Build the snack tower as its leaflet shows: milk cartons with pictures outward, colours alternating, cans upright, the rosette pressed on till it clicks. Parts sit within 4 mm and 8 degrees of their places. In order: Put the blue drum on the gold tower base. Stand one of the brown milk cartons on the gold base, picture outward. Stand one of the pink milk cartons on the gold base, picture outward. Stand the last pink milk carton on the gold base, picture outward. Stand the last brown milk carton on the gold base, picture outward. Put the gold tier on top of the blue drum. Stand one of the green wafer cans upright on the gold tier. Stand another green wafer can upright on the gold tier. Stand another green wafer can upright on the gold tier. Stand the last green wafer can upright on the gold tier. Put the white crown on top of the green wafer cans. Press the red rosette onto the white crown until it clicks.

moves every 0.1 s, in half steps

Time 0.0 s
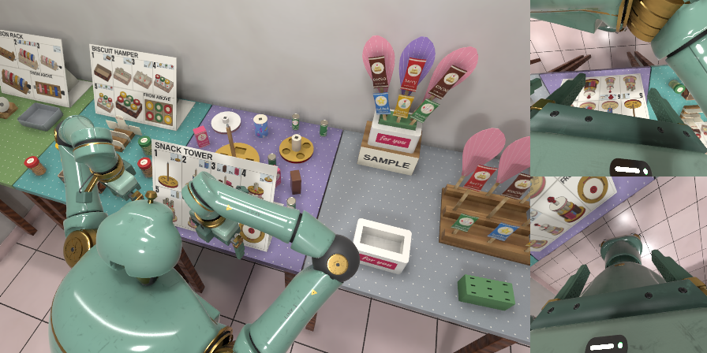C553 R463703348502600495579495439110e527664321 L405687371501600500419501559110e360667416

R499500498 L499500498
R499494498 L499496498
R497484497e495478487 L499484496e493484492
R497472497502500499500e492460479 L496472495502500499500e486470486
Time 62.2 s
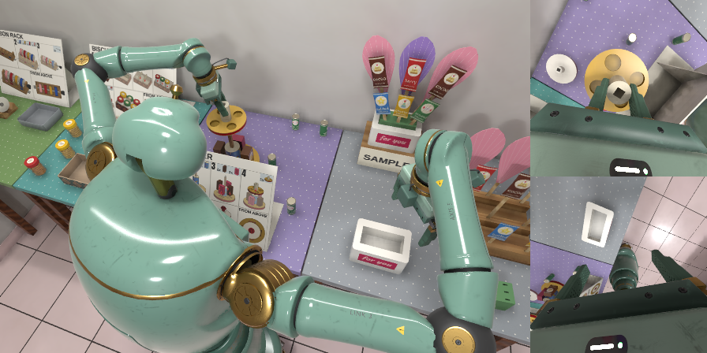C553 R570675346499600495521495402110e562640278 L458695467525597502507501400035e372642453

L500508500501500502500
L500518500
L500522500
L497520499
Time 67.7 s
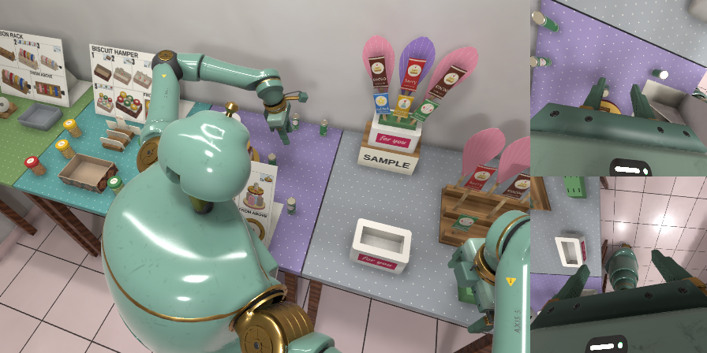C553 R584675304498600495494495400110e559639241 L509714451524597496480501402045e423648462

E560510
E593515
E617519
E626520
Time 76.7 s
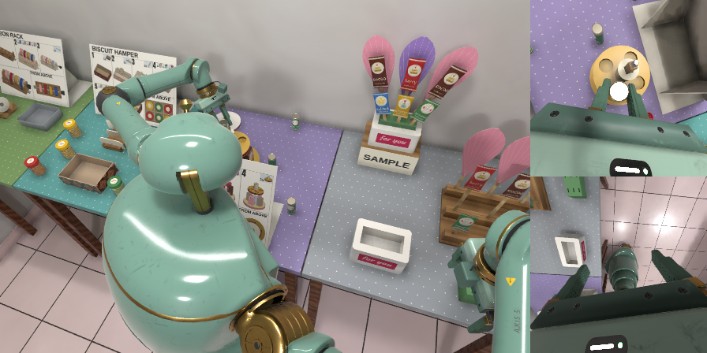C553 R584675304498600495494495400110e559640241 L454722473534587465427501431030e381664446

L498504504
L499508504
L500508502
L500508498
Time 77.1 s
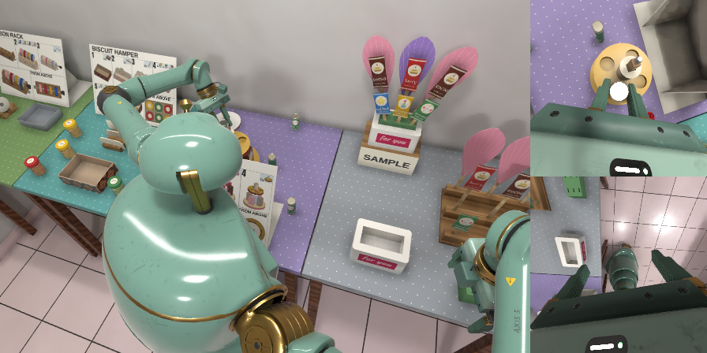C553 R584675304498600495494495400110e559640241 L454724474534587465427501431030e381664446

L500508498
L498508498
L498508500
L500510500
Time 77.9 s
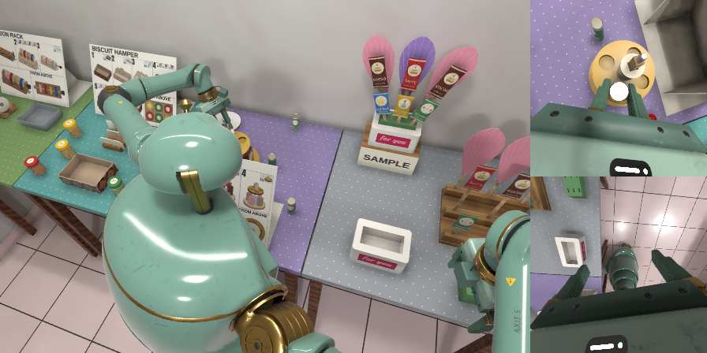C553 R584675304498600495494495400110e559640241 L454727474534587465427501431030e382664446

hold
hold
L500502500500500500514
L500502500500500500510
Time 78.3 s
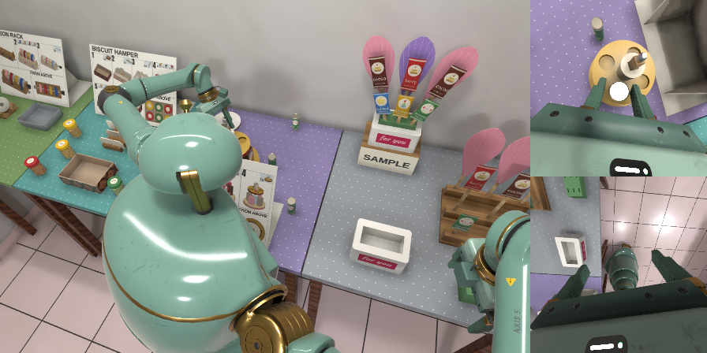C553 R584675304498600495494495400110e559640241 L454728474534587465427501431044e382664446

hold
hold
hold
hold
L498474500
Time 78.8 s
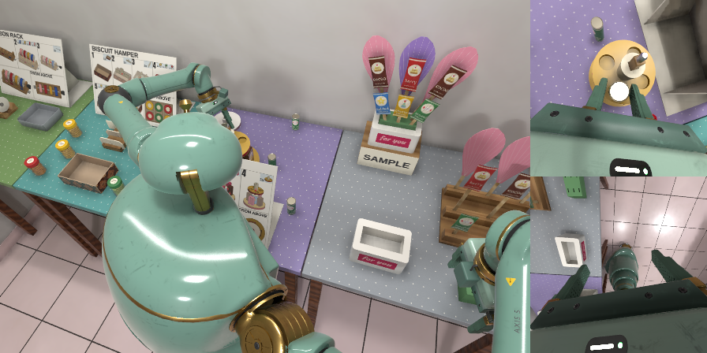C553 R584675304498600495494495400110e559640241 L454727474534587465427501431040e382664446

L500448500
L505432495500502500500
L514430486502506502505
L537452462504510502500
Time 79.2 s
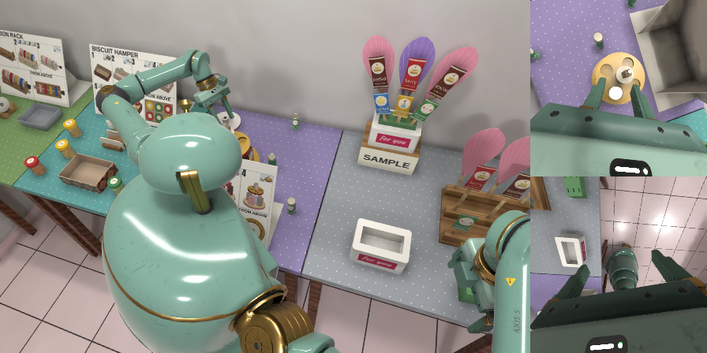C553 R584675304498600495494495400110e559640241 L457713472533588465425501433045e381663446

L558480437503514504500
L570508424505518505500
L575528421507522505500
L573538421507522505500
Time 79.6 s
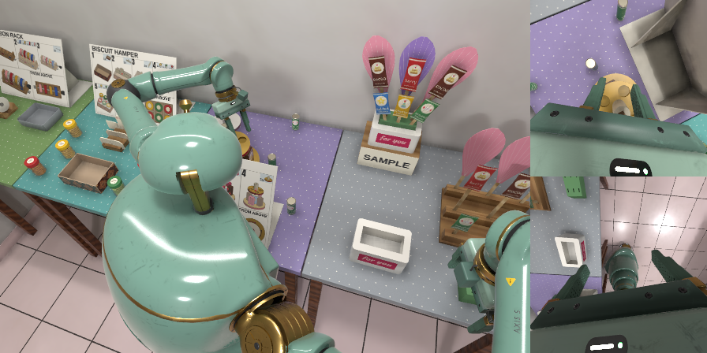C553 R584675304498600495494495400110e559640241 L472716455523591465416501445045e388663451

L573538421507522505505
L571540416509524505500e578492540
L571540414510526503500e590488538
L571536414510524501497e601490533
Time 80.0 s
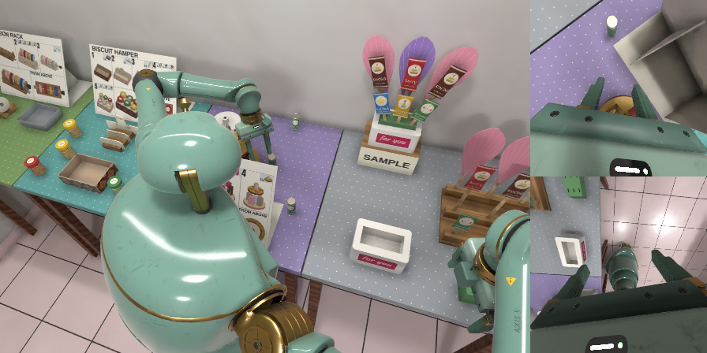C553 R584675304498600495494495400110e559639241 L486724439515594468409500459050e405661459

L569534414510524503500
L570534412508522503500
L570534410508520501500
L562534421508518499500
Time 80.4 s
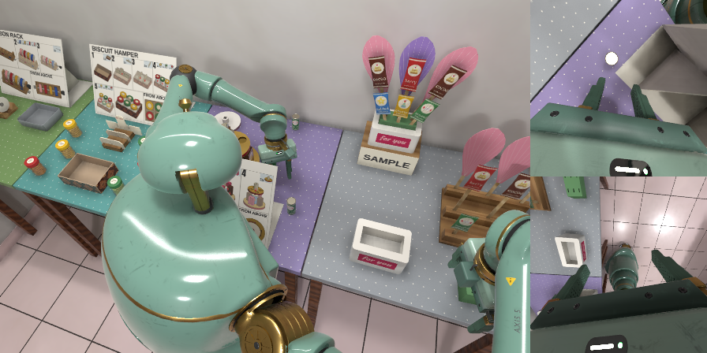C553 R584675304498600495494495400110e559639241 L503732417506596474403500477047e432662464

L553532436506514499500
L538532456502508500500
L524530473502504500500
L512518487
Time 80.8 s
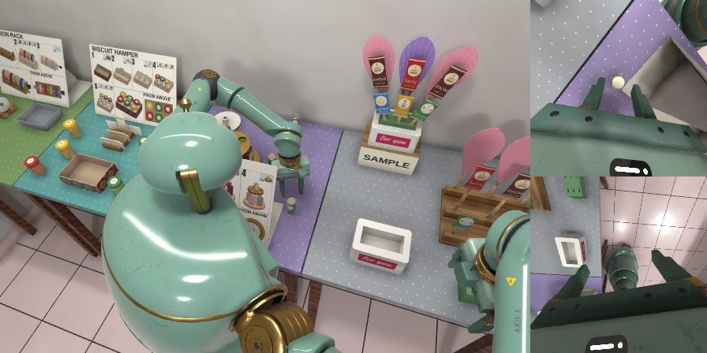C553 R584675304498600495494495400110e559639241 L511739409504597476401500483047e449665461

hold
hold
hold
hold
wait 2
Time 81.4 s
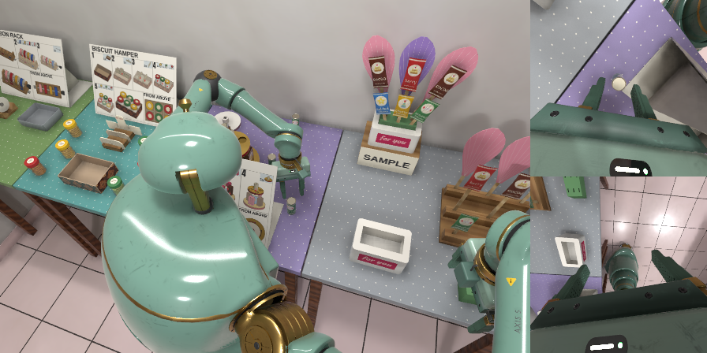C553 R584675304498600495494495400110e559639241 L511739409505597476401501483047e449666461

L496514499
L494528499
L494540499
L494548499
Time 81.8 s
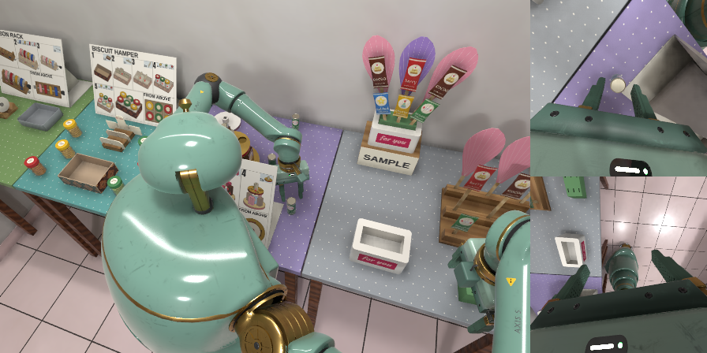C553 R584675304498600495494495400110e559639241 L510745409505597476401500483047e449669461

L496546499
L498540498
L500528500
L498516500
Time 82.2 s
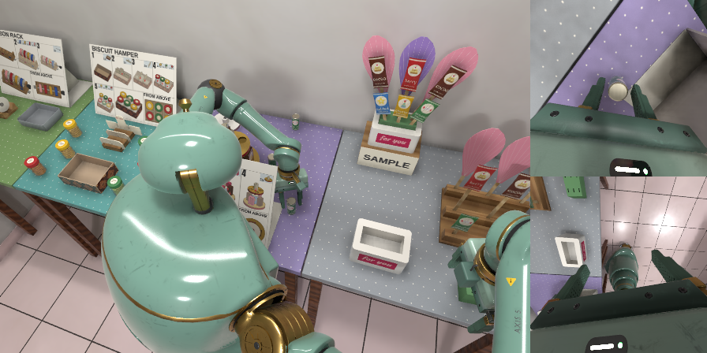C553 R584675304498600495494495400110e559639241 L510754409504597476401500483047e450673460

hold
L500500500
hold
L500500500500500498473
hold
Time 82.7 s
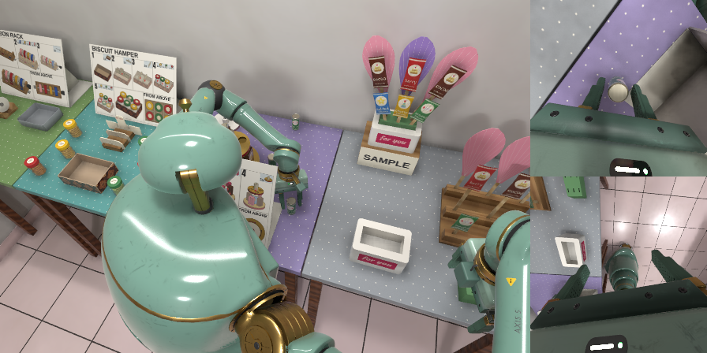C553 R584675304498600495494495400110e559639241 L510755409505597476401501483035e450674460

hold
hold
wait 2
L498478512e493480505
L496454530
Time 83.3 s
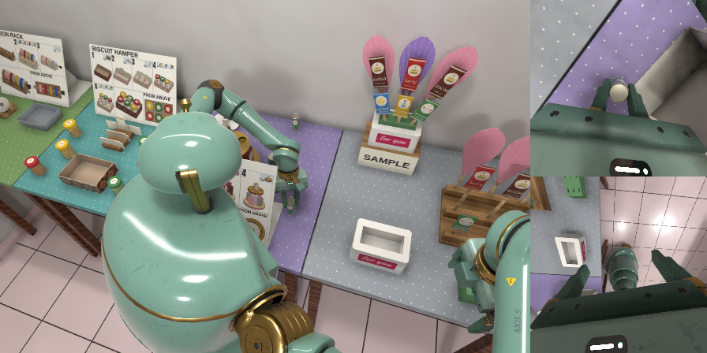C553 R584675304497600495494495400110e559640241 L510753410506597476401502483030e449672461

L483444556
L468444581
L446444590500498502500
L429448584500496502500
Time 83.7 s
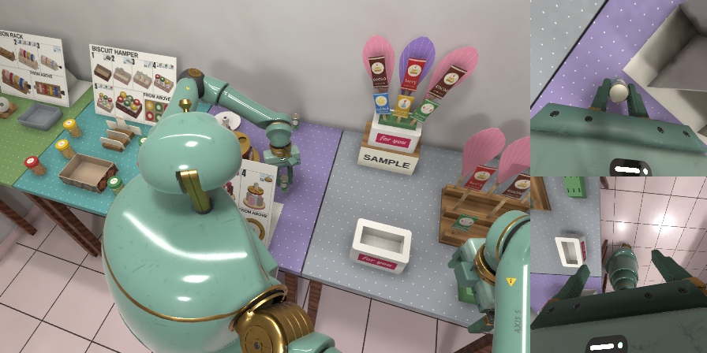C553 R584675304497600495494495400110e559640241 L504742423506597476402502483030e434664464

L420450574
L417452568500496502500
L413450563
L410450561500498502500
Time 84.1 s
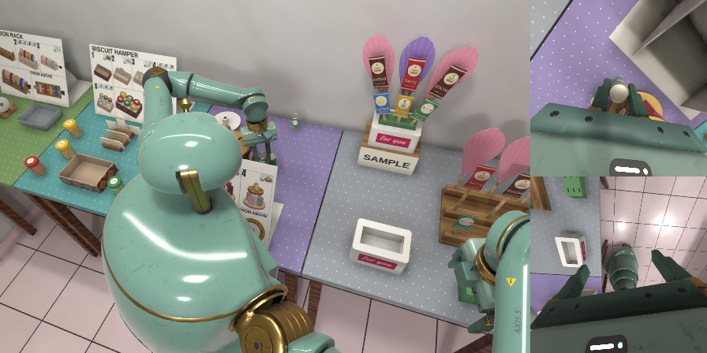C553 R584675304497600495494495400110e559640241 L484729441507597476402502479030e409661461

L412452557500498502500
L414458556500498502500
L429478547502498502500
L445498537
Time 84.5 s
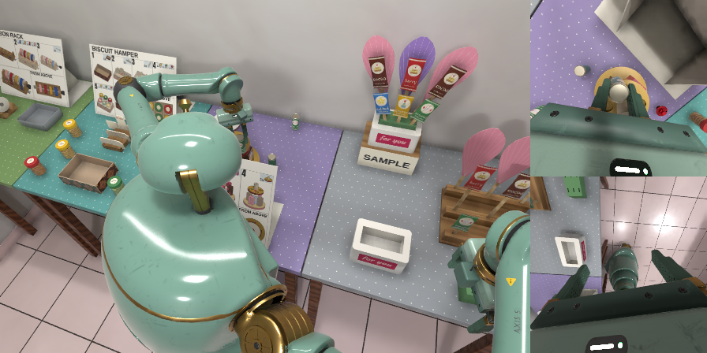C553 R584675304498600495494495400110e559640241 L467721453508597476403502478030e391663453

L469510520
L491512505
L500508500
hold
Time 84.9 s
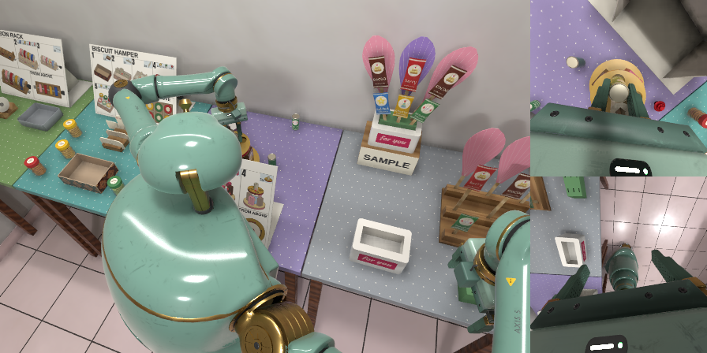C553 R584675304497600495494495400110e559640241 L463723456507597476403501478030e389663451

hold
hold
hold
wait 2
L498502498
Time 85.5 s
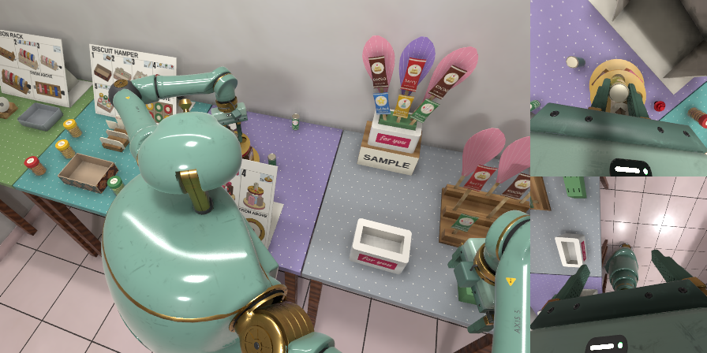C553 R584675304498600495494495400110e559640241 L463723456507597476403501478030e389663451

L499506496
L499508496
L498510498
L500510500
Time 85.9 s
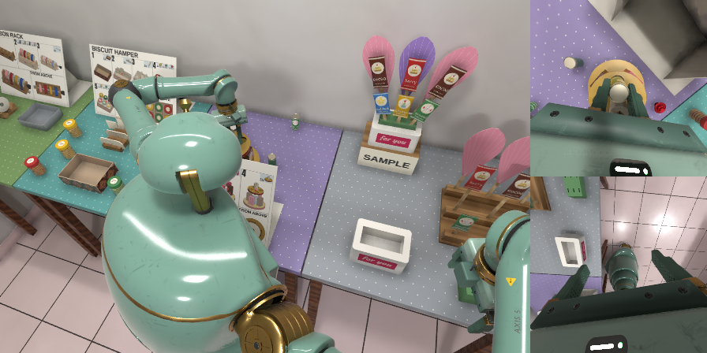C553 R584675304498600495494495400110e559640241 L463725455507597476403501478030e389663451

L500510500
L500510498
L500510498
L500510498
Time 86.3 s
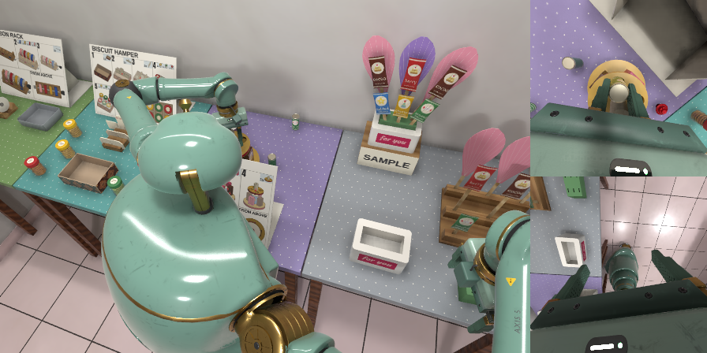C553 R584675304498600495494495400110e559640241 L463728455507597476403501478030e389664452

L498506500500498500500
hold
hold
L498502500500500500514
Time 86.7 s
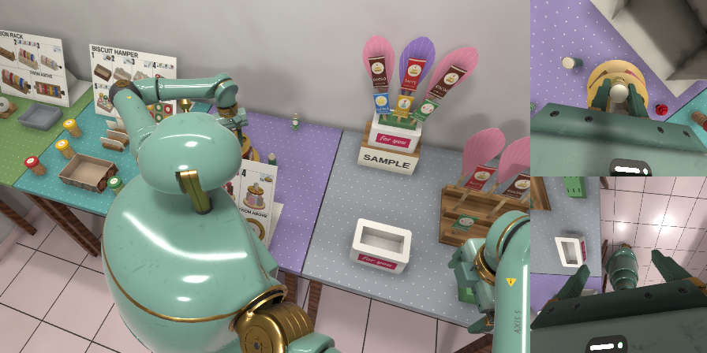C553 R584675304498600495494495400110e559640241 L463728455507597476403501477032e389664451

L498502500500500500510
L500500500
hold
hold
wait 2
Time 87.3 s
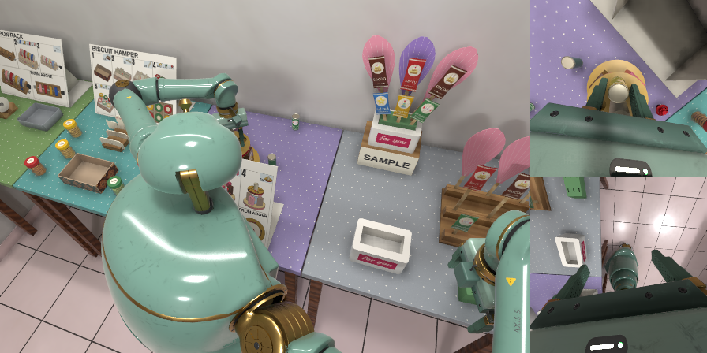C553 R584675304498600495494495400110e559640241 L463728455507597476403501477040e389664451

L500478500
L502454500
L504444501500494500500
L510448499502486500505
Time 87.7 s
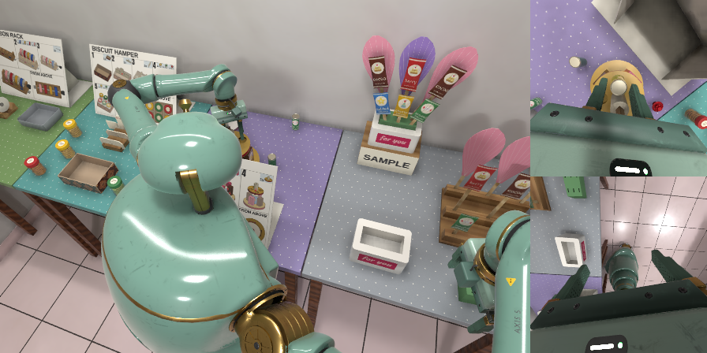C553 R584675304498600495494495400110e559640241 L463720455508597477403502475040e389663451

L534470502506466503500
L556496507507448505500
L559512510509438505500
L553518509509434507500
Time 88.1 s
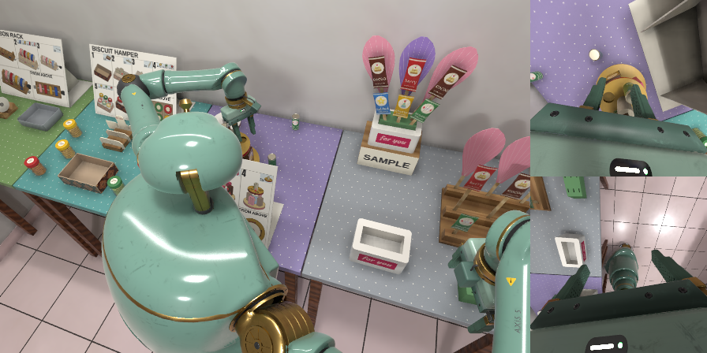C553 R585675304498600495494495400110e559640241 L475718457511599487421501438045e395662455

L547520508507432507500e544490522
L545522508507430507500e550486520
L546526506507432509505
L544530506507432511500
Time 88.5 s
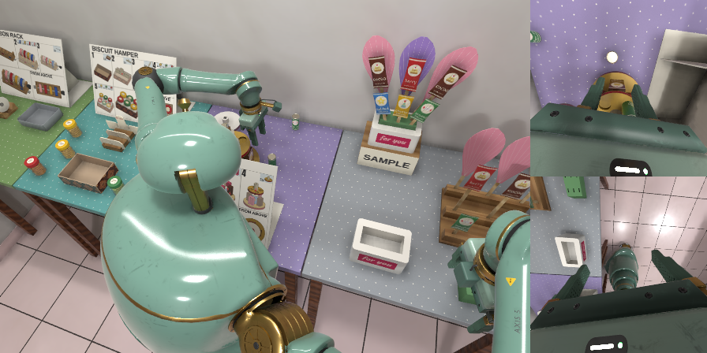C553 R584675304498600495494495400110e559639241 L485724459507600497463500407050e406659460

L542536505505432511500
L538540503503436510497
L528544502501444508500
L522546503501454506500
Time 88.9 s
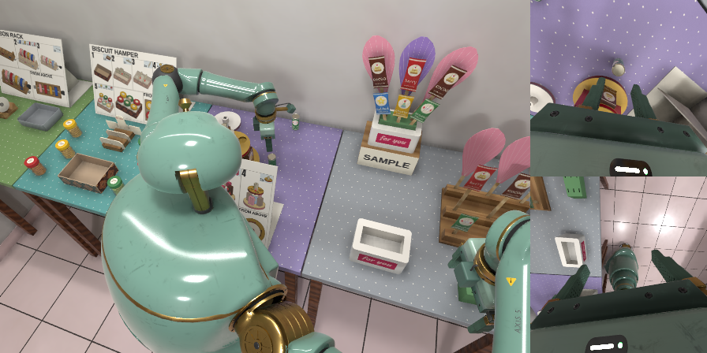C553 R584675304498600495494495400110e559639241 L493734461500600500508500400047e420661463

L512544500499472504500
L506536499
L502520500
hold
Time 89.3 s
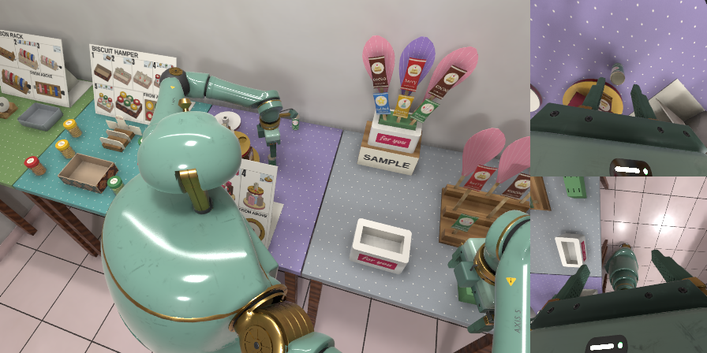C553 R584675304498600495494495400110e559639241 L494740461498600500516500401047e424663463

hold
hold
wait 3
L498512500e504498501
L496526499
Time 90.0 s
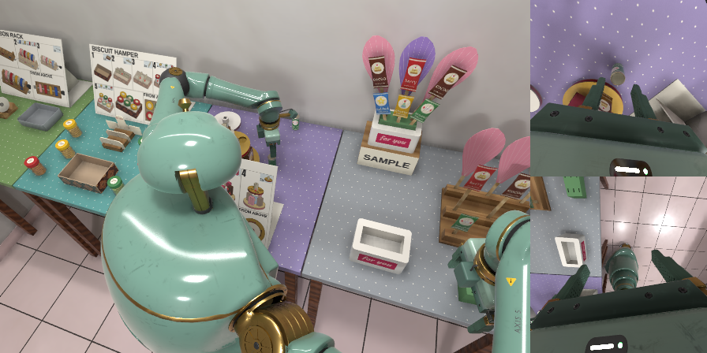C553 R584675304498600495494495400110e559639241 L494741461499600500516500401047e424663463

L496538499
L498546500
L498544500
L498536500
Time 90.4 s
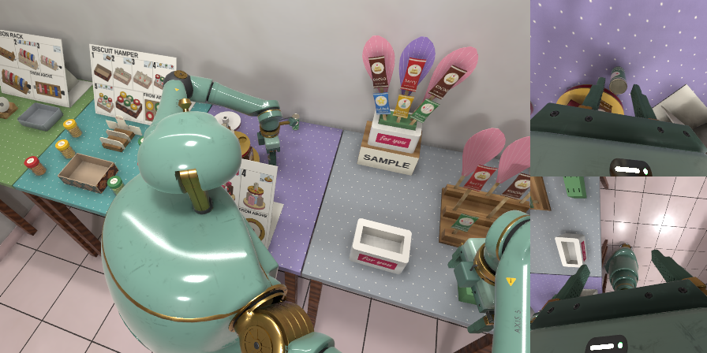C553 R584675304498600495494495400110e559639241 L493751461499600500516500401047e426667463

L498524500
L498514500502498500500
L500506500
hold
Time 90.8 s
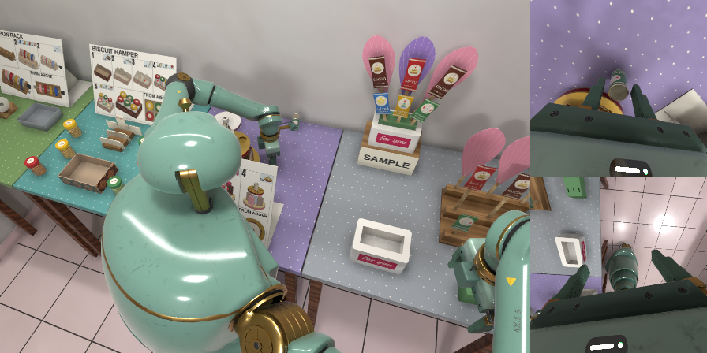C553 R584675304498600495494495400110e559639241 L493754461498600501517501401047e427668463

hold
L500498500500500500473
hold
hold
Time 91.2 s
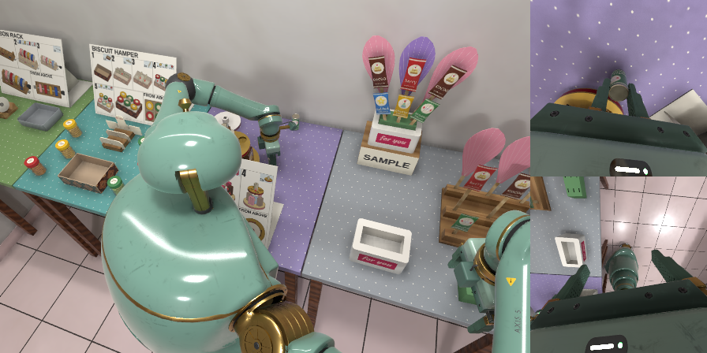C553 R584675304498600495494495400110e559639241 L493754461498600501517501401029e427668463

hold
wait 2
L498474500
L498444504
L491412511
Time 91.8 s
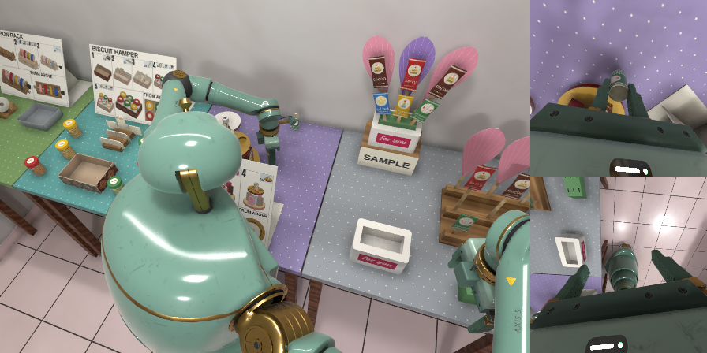C553 R584675304498600495494495400110e559639241 L493746462499600501517501401029e425666463

L482394516500498500500
L463396521500496500500
L442408529498494502500
L423432533498494502500
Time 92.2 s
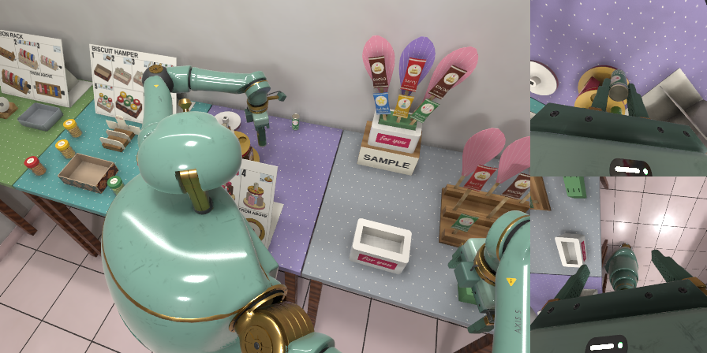C553 R584675304497600495494495400110e559639241 L483724467500600500520501402029e413659461

L411458531500496502500
L418482524
L437498516500498502500
L464508510
